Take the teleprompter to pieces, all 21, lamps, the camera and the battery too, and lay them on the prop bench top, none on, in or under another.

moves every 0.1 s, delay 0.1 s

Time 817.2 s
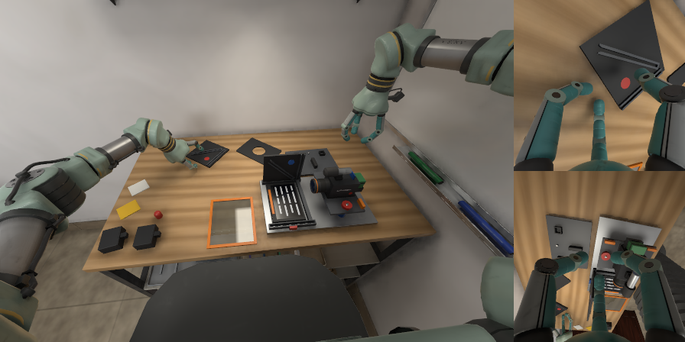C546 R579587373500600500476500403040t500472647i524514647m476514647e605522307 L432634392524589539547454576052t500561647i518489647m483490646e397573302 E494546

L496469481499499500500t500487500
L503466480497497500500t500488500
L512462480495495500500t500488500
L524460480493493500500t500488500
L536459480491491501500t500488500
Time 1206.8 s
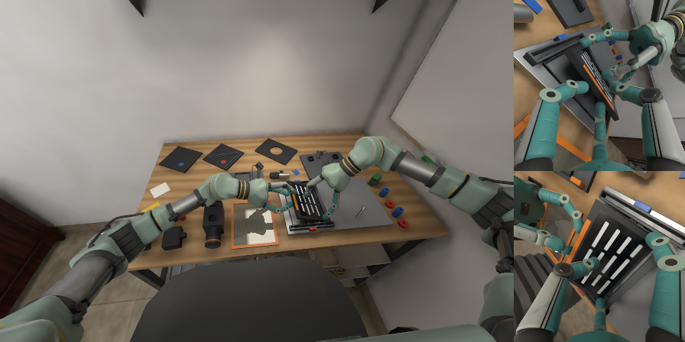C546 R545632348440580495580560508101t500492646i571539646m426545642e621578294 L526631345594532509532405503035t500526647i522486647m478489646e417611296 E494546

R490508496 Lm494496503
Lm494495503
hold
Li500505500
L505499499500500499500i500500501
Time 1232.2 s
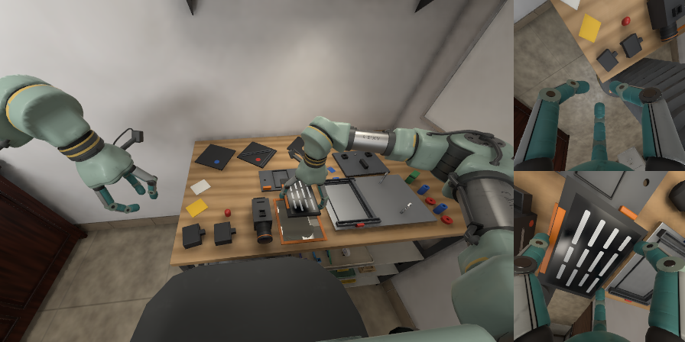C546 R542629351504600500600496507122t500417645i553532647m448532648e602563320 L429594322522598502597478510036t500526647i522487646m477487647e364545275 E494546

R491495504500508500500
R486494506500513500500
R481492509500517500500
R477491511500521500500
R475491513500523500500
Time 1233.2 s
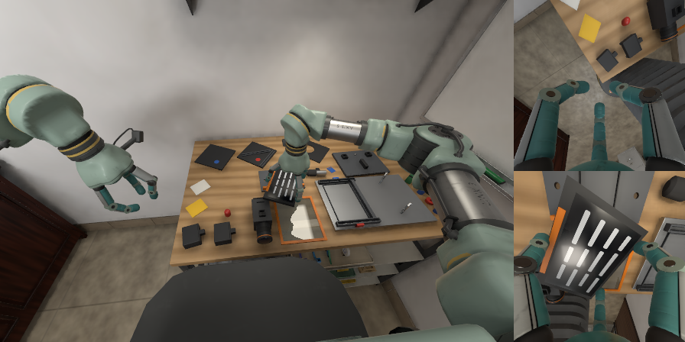C546 R528625358504600498593495465121t500417645i553532647m448532648e587563327 L429594322521598502597478510036t500526647i522487646m477487647e364545275 E494546

R473491512500524500500
R471492512500524500500
R469494511500524500500
R467495510501524501500
R465497508501525501500
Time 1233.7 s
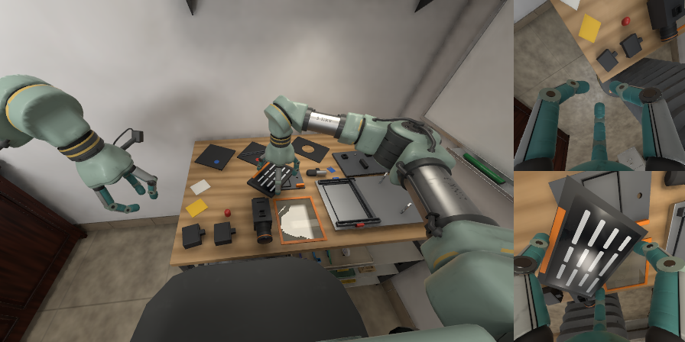C546 R517623363504600497577495436121t500417645i553532647m448532648e576564331 L429594322521598502597478510036t500526647i522487646m477487647e364545275 E494546

R463499507501525501500
R463500507500525500500
R463500506500524500500
R463500506500524500500e457509502
R463500506501524500500
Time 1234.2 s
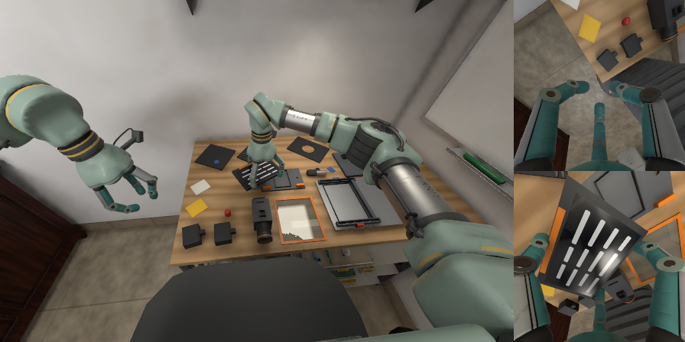C546 R502623367502600496552495415121t500417645i553532647m448532648e561565333 L429594322522598502597478510036t500526647i522487646m477487647e364545275 E494546

R463501506501524501500t500524505i495484500
R465501505501523501500
R468504504501521501500
R473509503500518500500
R479516501500513500500
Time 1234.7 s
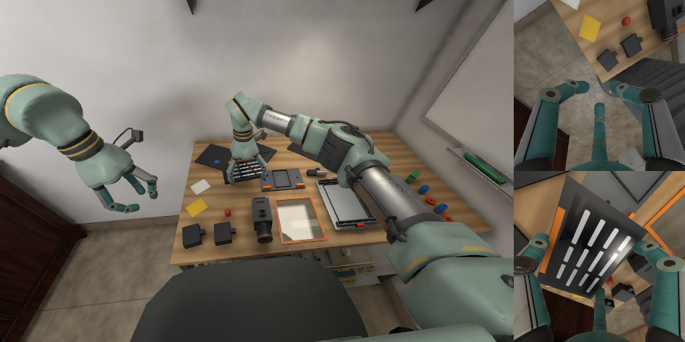C546 R488624369501600496523495403121t500417645i553532647m448532648e546568333 L429594322522598502597478510036t500526647i522487646m477487647e364545275 E494546

R484522499500508500500e476510495
R489527499
R492530499
R493529499
R494526499
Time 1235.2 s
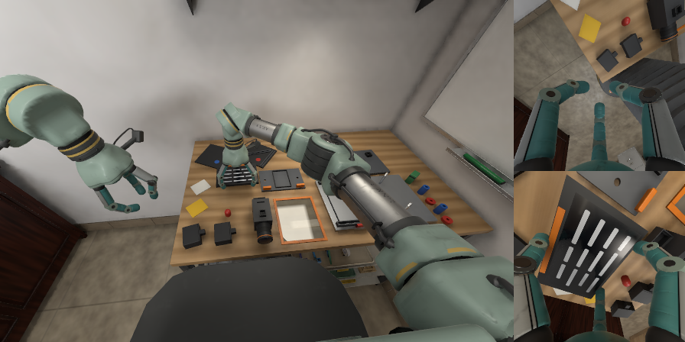C546 R481633370501600495511495401121t500417645i553532647m448532648e538572331 L429594322522598502597478510036t500526647i522487646m477487647e364545275 E494546

R496520499
R498513499
R500507499
hold
R501499499501501500500
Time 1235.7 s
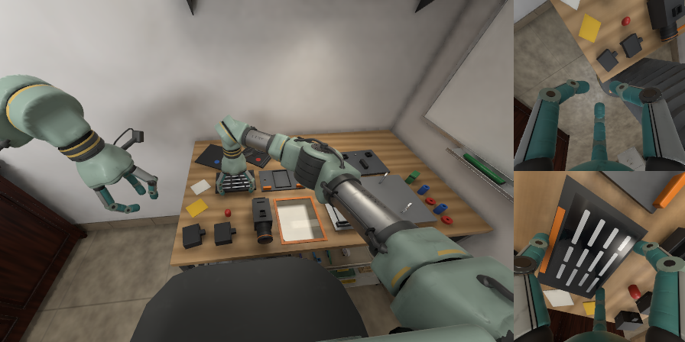C546 R479641370501600495511495401121t500417645i553532647m448532648e534577330 L429594322522598502597478510036t500526647i522487646m477487647e364545275 E494546

hold
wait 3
R501498498
R501499498
R501500498
R501501498
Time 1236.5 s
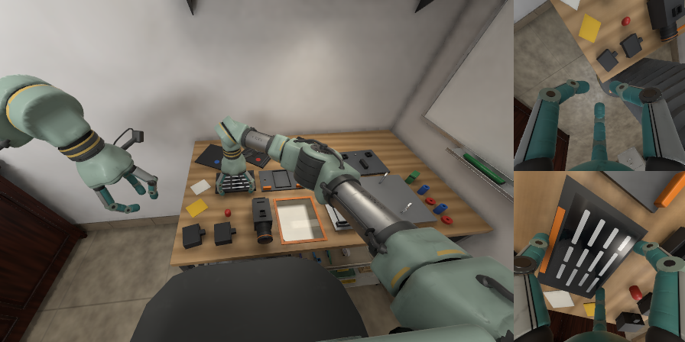C546 R479642370501600495510495401121t500417645i553532647m448532648e534577329 L429594322522598502597478510036t500526647i522487646m477487647e364545275 E494546

R501502498
R501502498
R501502499
R501501499
R501502499
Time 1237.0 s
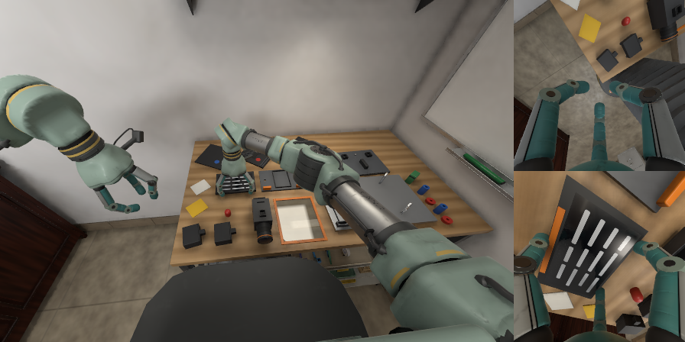C546 R479643370501600495510495401121t500417645i553532647m448532648e534578329 L429594322522598502597478510036t500526647i522487646m477487647e364545275 E494546

R500502498
R500502498
R500502499
R501502499
R501502499
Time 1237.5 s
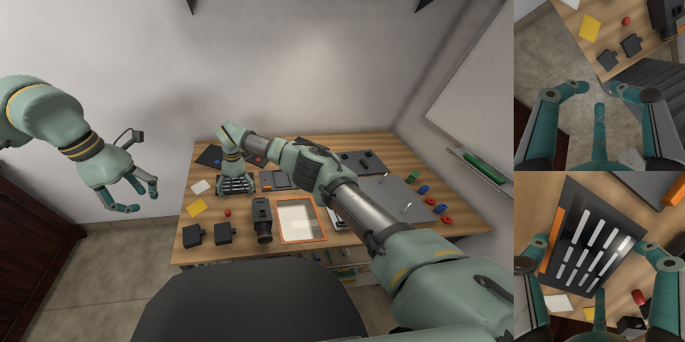C546 R479645370501600496510496401121t500417645i553532647m448532648e533579329 L429594322522598502597478510036t500526647i522487646m477487647e364545275 E494546

R501497499
hold
hold
hold
hold
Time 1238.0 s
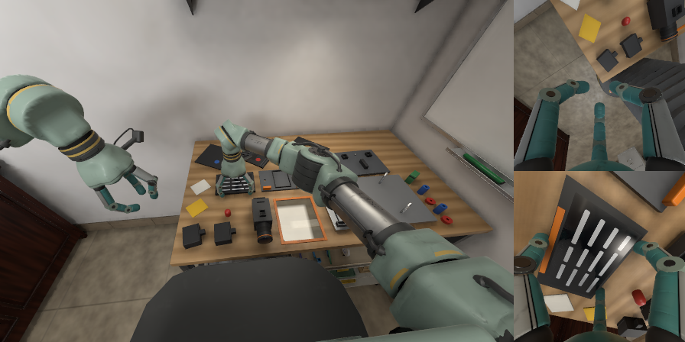C546 R479645371501600496510496401121t500417645i553532647m448532648e533579329 L429594322522598502597478510036t500526647i522487646m477487647e364545275 E494546

hold
R501499498t500515504i497491500m504491500
Rt500502501i500499500m501498500
Rt500499500i501501500m499501500
Rt500498500i502501500m497501500
Rt500498500i504501500m496501500
Rt500497500i509504500m491504500
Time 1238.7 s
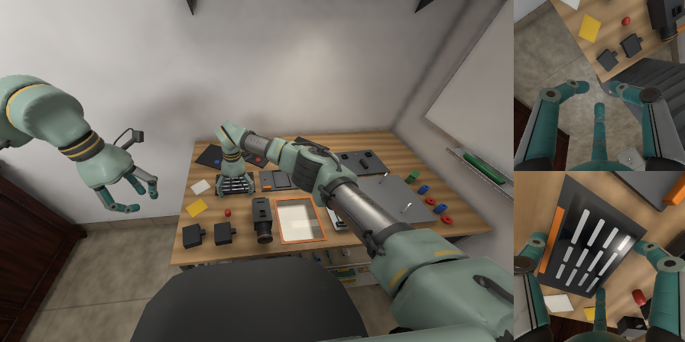C546 R479645370501600496510496401125t500414644i554533647m447533648e533579329 L429594322522598502597478510036t500526647i522487646m477487647e364545275 E494546

Rt500494497i517509498m482509498
Ri518510496m481510496
Rt500500499
Rt500503501
hold
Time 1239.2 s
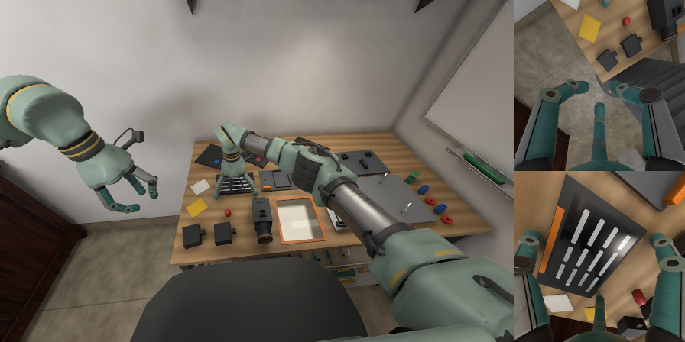C546 R479645370501600496510496401142t500408641i574543645m427543645e533579329 L429594322522598502597478510036t500526647i522487646m477487647e364545275 E494546

Rt500502501
Rm499500499
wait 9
R502498498
hold
hold
R502498498
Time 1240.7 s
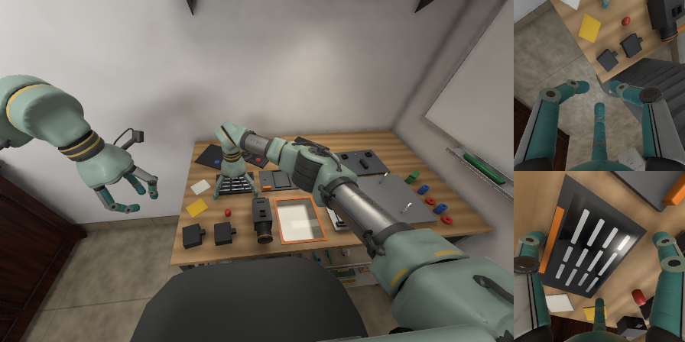C546 R479645370501600496510496401142t500412643i575544644m424544643e533579329 L429594322522598502597478510036t500526647i522487646m477487647e364545275 E494546

hold
hold
hold
R501496499
R502492499
R502485499
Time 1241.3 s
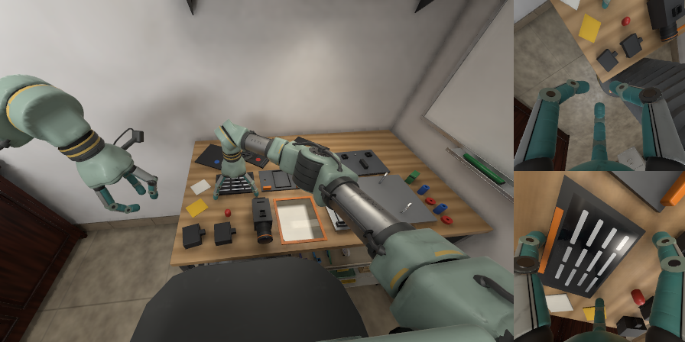C546 R479645370501600496510496401142t500412643i575544644m424544643e533579329 L429594322522598502597478510036t500526647i522487646m477487647e364545275 E494546

R503478498
R504469498
R507462497
R513455494501500500500
R519451491502500500500
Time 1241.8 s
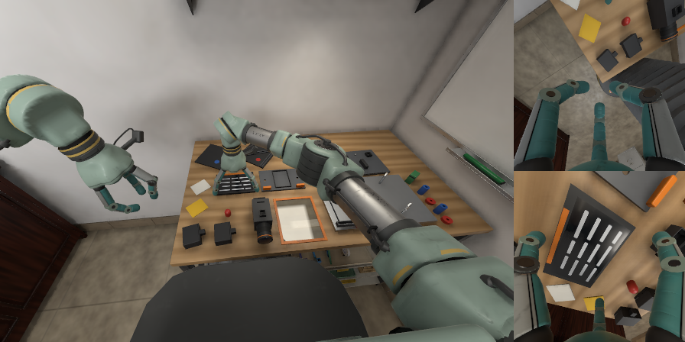C546 R480636370501600496510496401142t500412643i575544644m424544643e536574331 L429594322522598502597478510036t500526647i522487646m477487647e364545275 E494546

R526449488
R531450486503500501500
R536452484
R541456481502500501500
R547462478501500500500e551484499
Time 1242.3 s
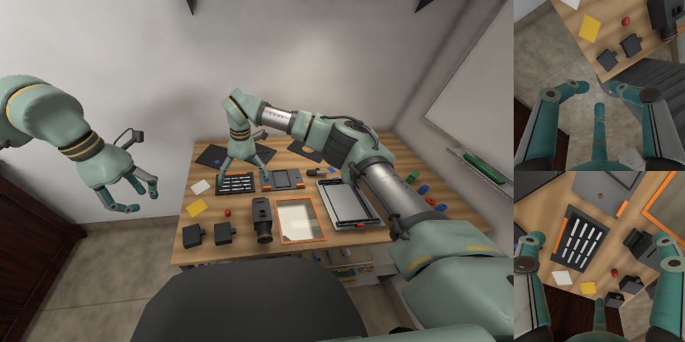C546 R489618366500600499510499401142t500412643i575544644m424544643e551564334 L429594322522598502597478510036t500526647i522487646m477487647e364545275 E494546

R552469475
R555475473
R556477471
R556477470
R555478470
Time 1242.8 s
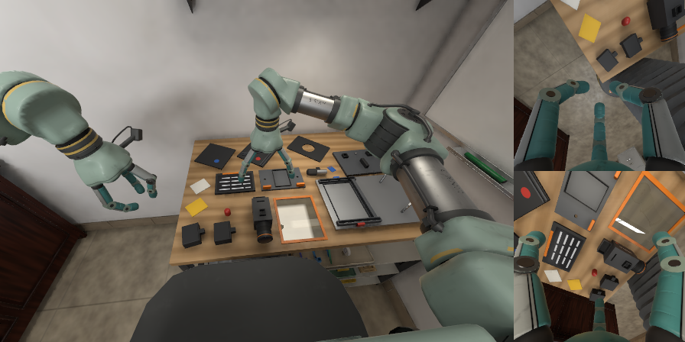C546 R510603352500600501511501401142t500412643i575544644m424544643e575555327 L432591316522598502597478511036t500526647i522487646m477487647e367542268 E494546

R555479470
R555481470
R556480469
R557479468
R558479469
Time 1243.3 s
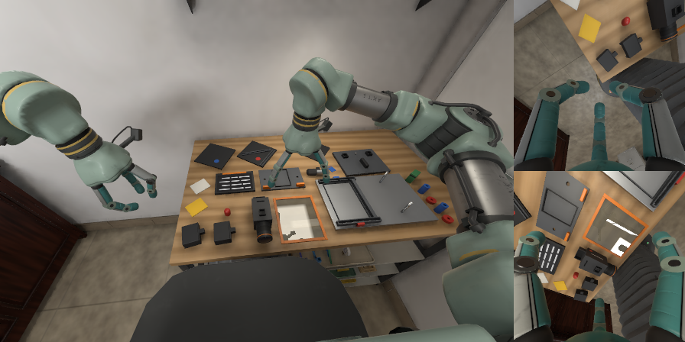C546 R531595341500600501511501401142t500412643i575544644m424544643e597551320 L432591316522598502597478511036t500526647i522487646m477487647e367542268 E494546

R558481471e550493465
R554482473 Le501498502
R548484476
R536486480
R525491486
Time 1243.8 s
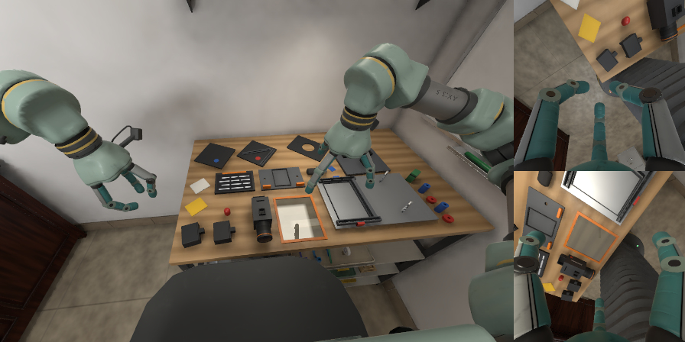C546 R552587330500600501511501401142t500412643i575544644m424544643e616547306 L432590316522598502597478511036t500526647i522487646m477487647e367542268 E494546

hold
R506497496
hold
hold
hold
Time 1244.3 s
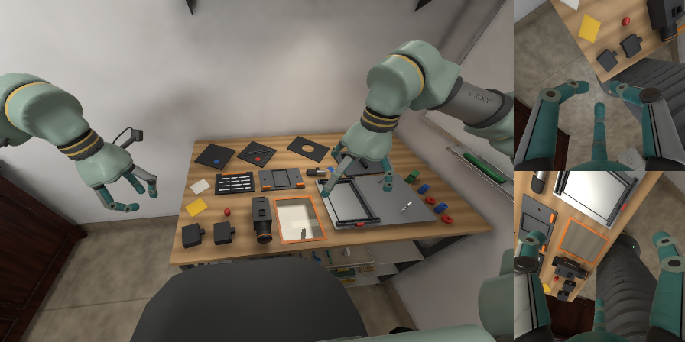C546 R559586327500600500511500401142t500412643i575544644m424544643e621546301 L432592316521598502597478511036t500526647i522487646m477487647e367542269 E494546

hold
hold
hold
R499499499
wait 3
R500499499
hold
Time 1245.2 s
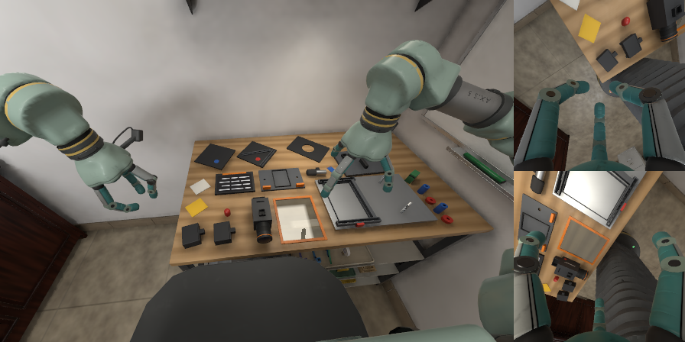C546 R559586327500600500511500401142t500412643i575544644m424544643e621546301 L432592316521598502597478511036t500526647i522487646m477487647e367542269 E494546

hold
hold
hold
hold
hold
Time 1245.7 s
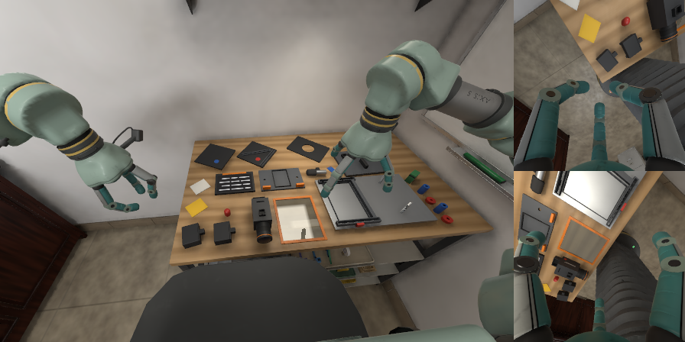C546 R559586327500600500511500401142t500412643i575544644m424544643e621546301 L432592316521598502597478511036t500526647i522487646m477487647e367542269 E494546

done
